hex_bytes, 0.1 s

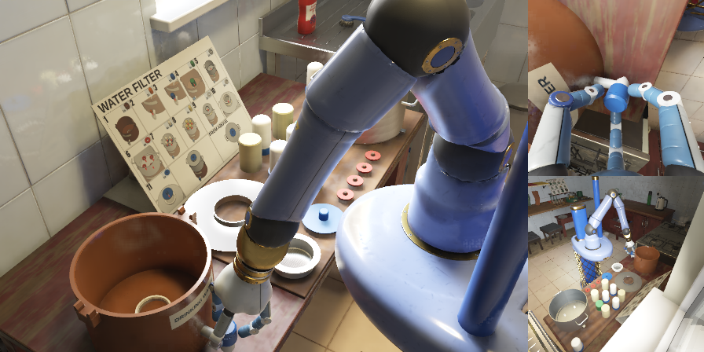R -70 722 507, -30 95 -2, 54 15 -83, 40, tips 0 -28 147, 25 14 146, -24 14 147. Base. Camera 805, -1 62 79, 100 1 0

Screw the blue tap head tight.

800800800800800800B82800800800800800800800800800800800800
